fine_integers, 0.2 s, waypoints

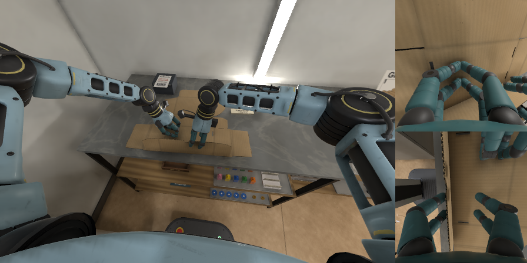R 446 54 63, -12 21 -97, 99 3 -11, 48, tips 19 -32 131, 19 33 131, -19 33 131, -19 -33 131. L 503 160 18, 1 -42 -91, 0 -91 42, 0, tips 19 4 130, 19 -6 130, -19 -4 130, -19 5 131. Base. Head 7 53. Camera 127 10 538, 60 7 -80, 12 -99 0
44592,5433,6266,-20343,-20790,-957,4849,1898,-3196,13101,1857,3274,13124,-1857,3275,13123,-1857,-3299,13090,50297,16000,1817,27038,2,136,0,1857,369,13044,1857,-553,13037,-1857,-444,13026,-1857,511,13064,0,0,0,1221,9192

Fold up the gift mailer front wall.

43071,5288,6405,-20525,-21334,-1765,4804,1798,-3196,13101,1857,3348,13134,-1857,3349,13135,-1857,-3041,13051,50152,16043,1462,27056,31,14,0,1857,-1809,11697,1857,2612,10836,-1857,2571,10884,-1857,-2564,10882,-1,1,-2,1224,9190
